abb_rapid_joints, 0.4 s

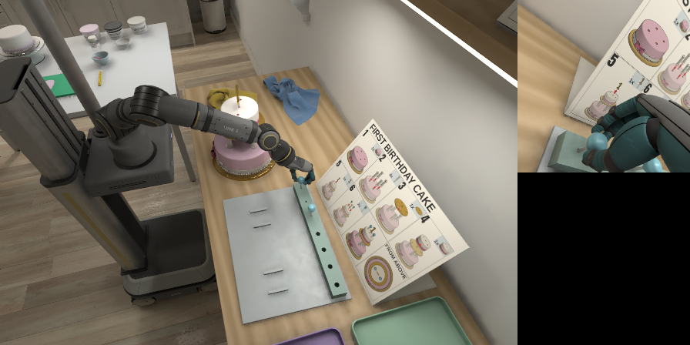R joints 53 51 40 81 -58 27 34, 593 -239 81, 0 0 -100, 92 -39 0, 18, tips 13 23 105, 20 54 106, 5 54 106. Torso joints 531. Base. Camera 365 -829 882, 10 63 -77, 98 -20 -4
MoveAbsJ [53.1,50.8,40.4,81.4,-58.0,26.6,34.2], vmax, fine, tool0;
g_MoveTo 18.4;
Set_thumb [13.2,22.8,105.3];
Set_index [20.4,54.0,105.9];
Set_middle [5.0,53.6,106.0];
Set_torso [530.6];
Set_base [0.0,0.0,0.0];

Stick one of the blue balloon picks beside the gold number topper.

MoveAbsJ [54.7,48.4,43.3,81.2,-55.1,29.8,31.4], vmax, fine, tool0;
g_MoveTo 1.0;
Set_thumb [14.1,37.1,100.9];
Set_index [19.4,47.4,104.5];
Set_middle [5.0,47.6,103.5];
Set_base [0.1,-0.1,0.0];
